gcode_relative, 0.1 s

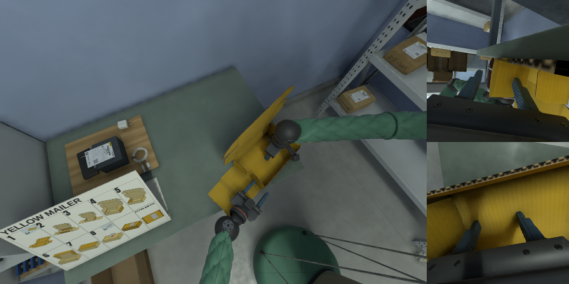R 597 -186 815, 0 0 -100, -7 100 0, 70. L 523 -14 841, 9 -96 -26, 99 7 9, 58. Base. Camera 528 198 1655, 31 -24 -92, -66 -75 -3

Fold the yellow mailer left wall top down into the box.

T2 G91 G1 X-2.0 Y10.6 Z0.6 A0.0 B0.0 C0.0 S40.3
